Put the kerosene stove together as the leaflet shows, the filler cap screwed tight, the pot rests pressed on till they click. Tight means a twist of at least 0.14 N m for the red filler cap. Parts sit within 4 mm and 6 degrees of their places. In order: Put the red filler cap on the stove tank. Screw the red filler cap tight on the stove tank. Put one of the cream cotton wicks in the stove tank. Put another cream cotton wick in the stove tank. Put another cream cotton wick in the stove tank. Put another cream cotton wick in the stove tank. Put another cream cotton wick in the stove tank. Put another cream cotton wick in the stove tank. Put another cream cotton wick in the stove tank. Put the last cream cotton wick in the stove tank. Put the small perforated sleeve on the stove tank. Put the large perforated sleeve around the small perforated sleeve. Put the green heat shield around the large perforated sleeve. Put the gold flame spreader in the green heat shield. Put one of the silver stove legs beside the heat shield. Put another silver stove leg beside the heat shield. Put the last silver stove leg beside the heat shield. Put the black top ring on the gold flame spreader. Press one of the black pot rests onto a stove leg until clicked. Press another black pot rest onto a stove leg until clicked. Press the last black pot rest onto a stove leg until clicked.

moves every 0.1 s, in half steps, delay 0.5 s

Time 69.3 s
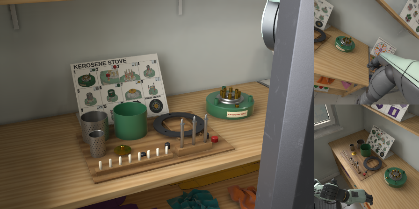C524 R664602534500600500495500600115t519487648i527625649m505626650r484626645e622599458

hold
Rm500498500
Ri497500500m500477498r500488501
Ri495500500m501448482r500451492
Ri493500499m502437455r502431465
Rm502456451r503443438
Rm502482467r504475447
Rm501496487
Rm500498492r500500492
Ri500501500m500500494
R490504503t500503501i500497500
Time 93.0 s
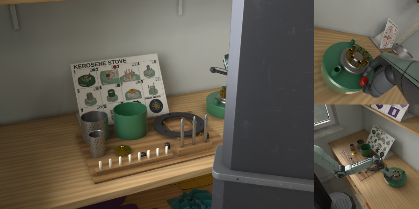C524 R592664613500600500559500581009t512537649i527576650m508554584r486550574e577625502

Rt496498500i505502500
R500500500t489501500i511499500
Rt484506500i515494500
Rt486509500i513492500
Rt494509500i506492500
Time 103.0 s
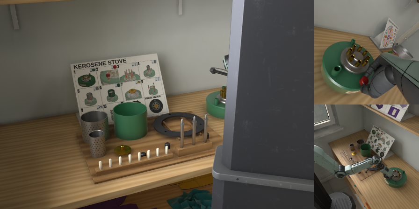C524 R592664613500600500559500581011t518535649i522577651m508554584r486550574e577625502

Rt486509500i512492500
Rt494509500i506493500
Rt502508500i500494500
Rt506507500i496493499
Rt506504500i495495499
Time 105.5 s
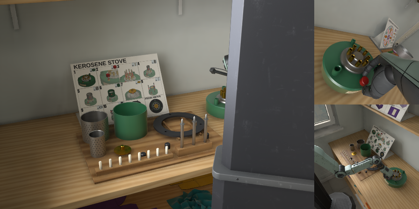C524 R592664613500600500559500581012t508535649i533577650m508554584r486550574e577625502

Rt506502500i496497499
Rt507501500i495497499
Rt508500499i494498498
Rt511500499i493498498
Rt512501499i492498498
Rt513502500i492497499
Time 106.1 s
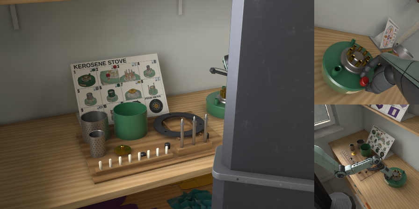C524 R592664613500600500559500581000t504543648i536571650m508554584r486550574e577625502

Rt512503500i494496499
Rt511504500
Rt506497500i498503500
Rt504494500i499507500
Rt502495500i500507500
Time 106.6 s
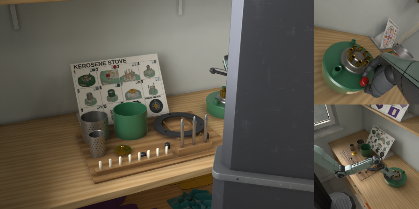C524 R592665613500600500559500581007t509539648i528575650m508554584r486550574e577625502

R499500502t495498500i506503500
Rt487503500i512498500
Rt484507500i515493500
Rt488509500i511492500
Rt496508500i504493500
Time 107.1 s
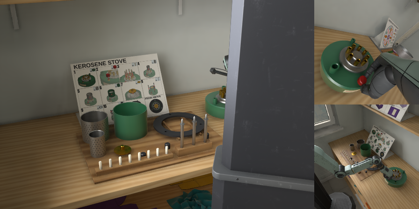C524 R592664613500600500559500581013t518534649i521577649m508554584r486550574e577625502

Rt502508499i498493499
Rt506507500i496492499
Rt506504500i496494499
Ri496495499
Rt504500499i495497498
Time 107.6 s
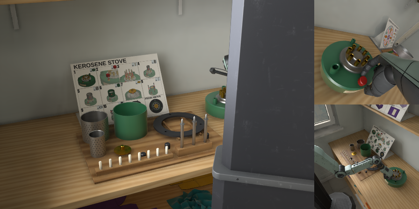C524 R592664613500600500559500581007t503537649i537574650m508554584r486550574e577625502

Rt506499499i494497498
Rt508498499i494498498
Rt509497500i493498499
Rt510498500i493499499
Rt509499500i494499499
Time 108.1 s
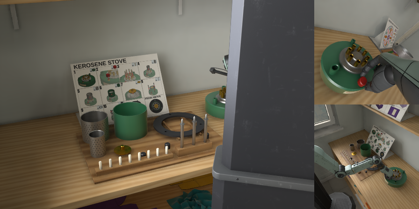C524 R592664614500600500559500581000t506545649i536571650m508554584r486550574e577625502

Rt508500500i496500500
Rt504495501i497506501
Rt503492501i498509501
Rt502492501i499509501
Rt498495500i503505500
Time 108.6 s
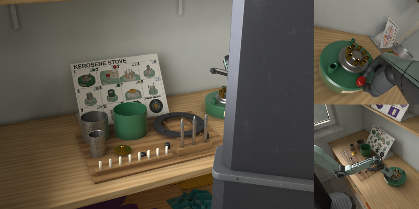C524 R592665613500600500559500581002t514542647i526571649m508554584r486550574e577625502

R500502500t490500500i510500500
Rt485505500i515495500
Rt485508500i514492500
Rt492508500i507492500
Rt500508500i500493500
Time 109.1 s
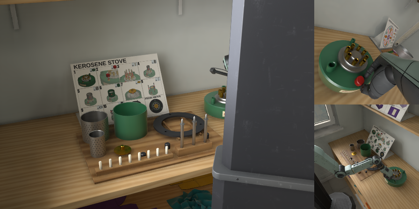C524 R592664613500600500559500581014t519534649i521579649m508554584r486550574e577625502

Rt505508499i496493499
Rt506507500i495494499
Rt505502500i497497499
Rt504499500i497498499
Rt504497500i496499499
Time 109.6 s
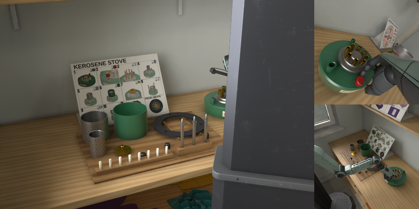C524 R592664613500600500559500581005t501539649i539573650m508554584r486550574e577625502

Rt505497499i495500499
Rt506497499i494501499
Rt506497499i494502499
Rt506498500i494502500
Rt506499500i495501500
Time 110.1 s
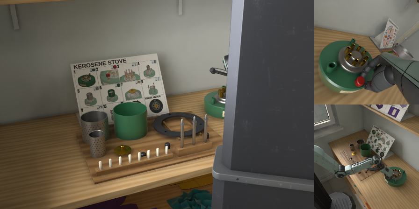C524 R592665613500600500559500581000t509547649i534569649m508554584r486550574e577625502

hold
Rt503492501i498508501
Rt502489501i498510502
Rt500491501i501509501
Rt494497500i507504500
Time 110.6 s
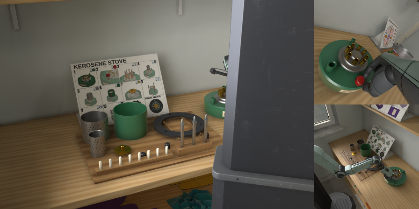C524 R592665613500600500559500581001t517542647i525571648m508554584r486550574e577625502

Rt487503500i513498500
Rt484508500i514493500
Rt489509500i510492500
Rt497508500i503493500
Rt503507500i497494500
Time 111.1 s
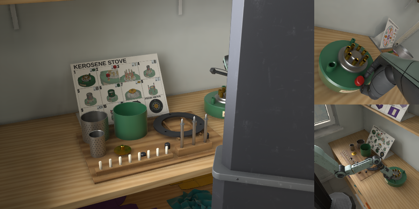C524 R592665613500600500559500581015t519533648i521579649m508554584r486550574e577625502

Rt505507499i495493499
Rt505503500i496496499
Rt504500500
Rt504498500i497499499
Rt505497499i496500499
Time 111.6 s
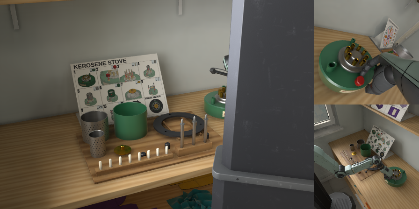C524 R592665613500600500559500581003t502541649i538572649m508554584r486550574e577625502

Rt505497499i494501499
Rt506497500i493501500
Rt507498500i494502500
Rt506499500i494501500
Rt506499500i496501500
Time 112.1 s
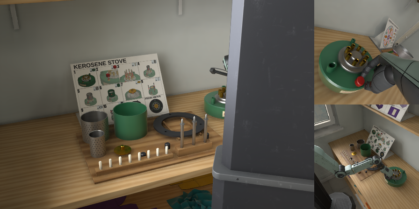C524 R592665613500600500559500581000t509546648i534569649m508554584r486550574e577625502

Rt503493501i497507501
R497500501t503490501i499510501
Rt502491501i500510501
Rt496495500i504506501
Rt489501500i511500501
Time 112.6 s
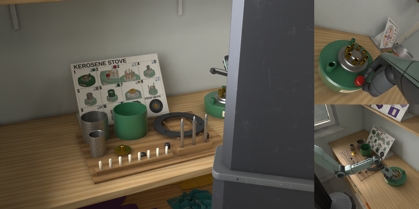C524 R592665613500600500559500581001t517542648i524570648m508554584r486550574e577625502

Rt484506500i515495500
Rt486509500i513492500
Rt494508500i506493500
Rt501508499i499493499
Rt505507500i495493499
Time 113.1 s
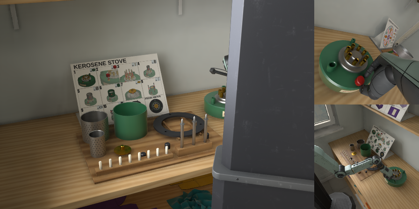C524 R592665613500600500559500581016t519532649i522580649m508554584r486550574e577625502

Rt506504500
Ri497497499
Rt504499500i497498499
Rt504498500i496499499
R501502498t505497499i494500499
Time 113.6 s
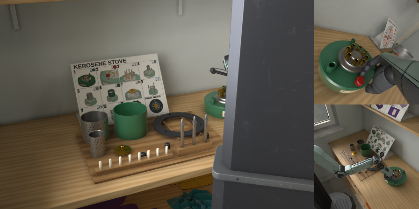C524 R592664613500600500559500581001t503542649i538571650m508554584r486550574e577625502

Rt506497499i494501499
Rt507497499i494502499
Rt506498500i494502500
Rt506499500i495501501
Rt503494501i496506502
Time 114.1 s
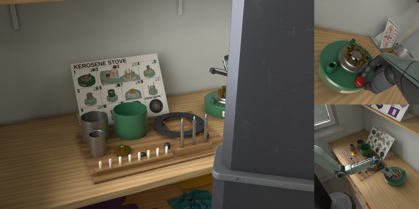C524 R592665613500600500559500581000t510545649i533569649m508554584r486550574e577625502

Rt503492501i498509501
Rt503491501i499511501
Rt499494501i502507501
Rt492499500i509503501
Rt485504500i514497501
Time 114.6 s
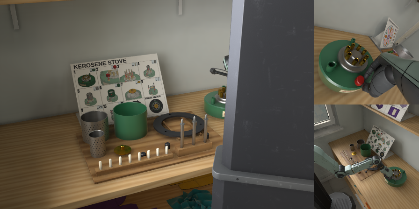C524 R592665613500600500559500581001t517542647i523570648m508554584r486550574e577625502

R500504500t484508500i514493500
Rt491508500i509493500
Rt499508499i502494499
Rt505508499i497494499
Rt506507500i495493499
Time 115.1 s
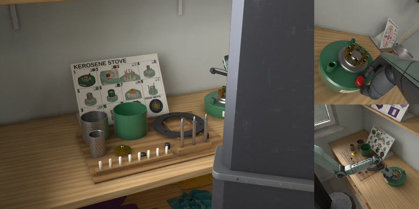C524 R592665613500600500559500581016t516532649i525580650m508554584r486550574e577625502

Rt504503500i496496499
Rt503500500
Ri497498499
Rt502498500i497499499
Rt502498500
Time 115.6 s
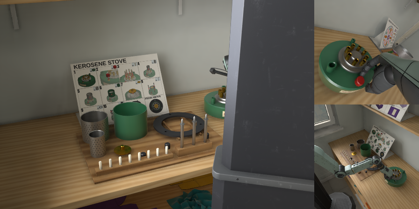C524 R592665613500600500559500581000t504544648i537570649m508554584r486550574e577625502

Rt503498500i497500500
Rt503498500i497500500
Rt503498500
Ri498501500
Rt497494500i501506501
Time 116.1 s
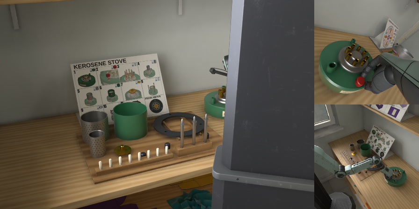C524 R592665613500600500559500581000t509546648i533569649m508554584r486550574e577625502

Rt495492500i503509501
Rt495493500
Rt495497500i504505501
Rt494502500i506500501
Rt493505500i507498500
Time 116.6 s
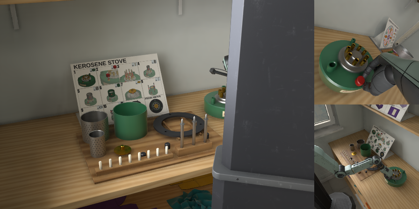C524 R592665613500600500559500581000t514543648i529569649m508554584r486550574e577625502

Rt495506500i505497500
Rt499505500i501497500
Rt504506500i498495500
Rt506507500i496494500
Rt506504500i496495499
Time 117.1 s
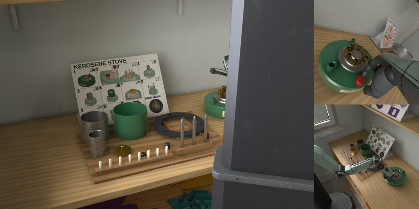C524 R592665613500600500559500581010t506536648i534575649m508554584r486550574e577625502

hold
hold
Rt501499500
Ri498498499
Rt501499500
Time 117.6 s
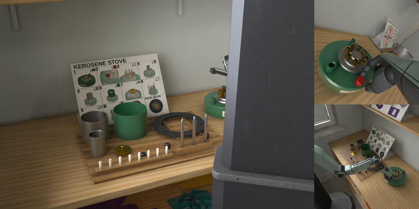C524 R592665613500600500559500581000t505545648i537570650m508554584r486550574e577625502

hold
Ri499498500
hold
Rt499500500
Rt497497500i501501500
Rt494494500i503505500
Rt495493500i504506500
Rt500493500i500508501
Rt507492500i493509501
Rt513493500i488508501
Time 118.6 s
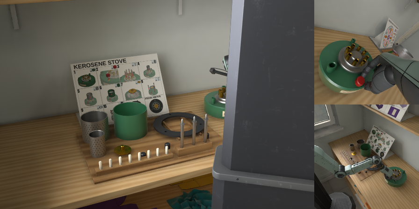C524 R592665613500600500559500581000t509545648i533569650m508554584r486550574e577625502

Rt513495500i488506500
Rt499501500i501500500m500500501
Rt502499500i499502501m500499505r501499504
Ri496502501r501499505
Rt505503500i494503501m500499504r500499505
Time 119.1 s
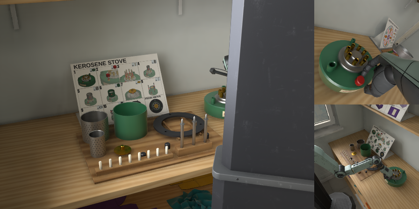C524 R592665613500600500559500581009t507536648i533576649m508554584r486550574e577625502

Rt502506500i497499500r500499502
Rt501505500i499496500
Rt501500500
Ri500496500
Ri500495500
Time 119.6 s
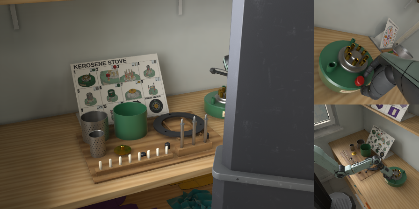C524 R592664613500600500559500581015t517532649i524579650m508553588r487549578e577625502

hold
Ri501494500
Ri501494500
Ri501493500
Ri501492500
Ri501492499
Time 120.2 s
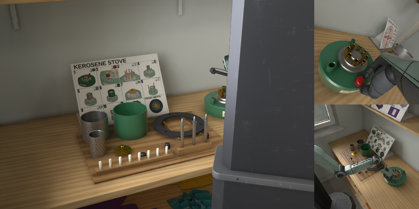C524 R592664613500600500559500581012t519533649i521576650m508553589r487548580e577625502

Rt500504499i501495498
Rt500506499i501494498m500500497r500500498
Rm500499496r500500496
Rt501505499m500500496
Rt501505499i500497499m500500496r500500496
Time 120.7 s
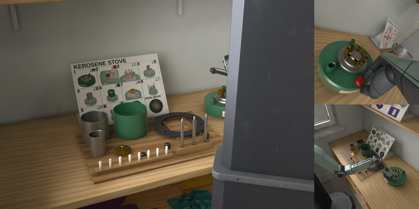C524 R592664613500600500559500581009t519533649i521570652m508553589r487548580e577625502

Rt501505499m500500497r500501497
Rm500500497
hold
hold
hold
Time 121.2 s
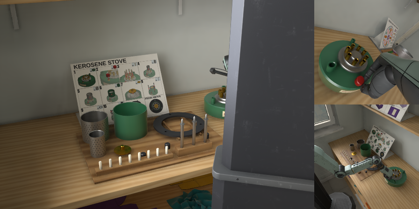C524 R592664613500600500559500581002t519536648i522564650m508552586r487548576e577625502

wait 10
Rt500502499m500500501r500500501
Rt500496500i501504500m500500503r500500503
Rt499495500i502505500m500500504
Rt495497500i505503500m500500504r500500503
Rt490503500i508499501r500500503
Rt489507500i509495500m500501502
R497504501500500500500t493508500i506493500m500501502r500500502
R495504502t499506500i501493499
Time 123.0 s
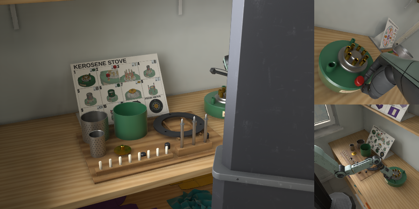C524 R592665613500600500559500581003t518536648i523564649m508552584r487549575e577625502

Rt504506500i497493499m500500502r500500502
Rt506506500i495493498
R496504498t506503500
Rt504500500i497496499
Rt503498500i497497499
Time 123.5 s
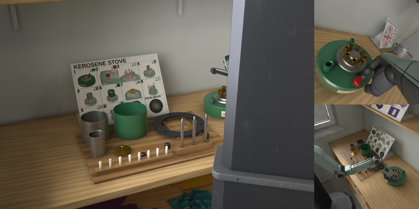C524 R593664613500600500560500580000t506541648i534561650m508553588r487549579e577625502

Rt503498500i497498499m500500501
Rt503498499i497499499r500500501
Rt504499499i497501499
Rt505499499i497502499
Ri497503500
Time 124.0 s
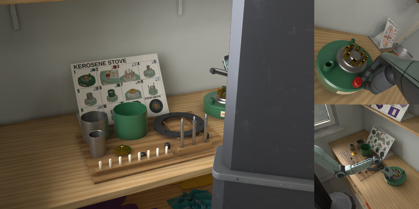C524 R592665613500600500560500580000t513546648i530558649m508553589r487549581e577625502

Rt505501500
Rt503496501i498509502
Rt503493501i498512502
Rt502493501i498513502
Rt497496500i502510501
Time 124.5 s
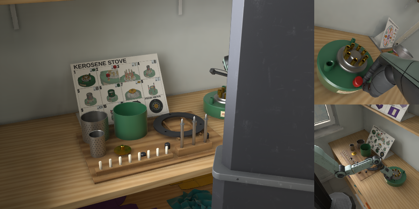C524 R592665613500600500559500580000t516542647i525554648m508553590r487549582e577625502

Rt492501500i507503501
Rt488505500i510498501
R500504500t490507500i509494500
Rt496507500i504495500
Rt502507499i499495499
Rt506506499i496494498
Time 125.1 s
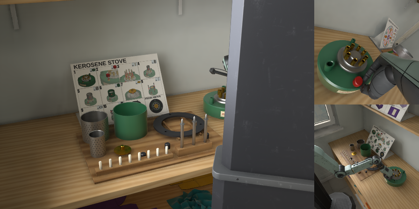C524 R592665613500600500559500580005t518534648i523564649m508553590r487549582e577625502

Rt506503500i495494498
Rt504501500i496495498
Rt503500500i497497499
Rt503499500i498498499
Rt503498500i498502500
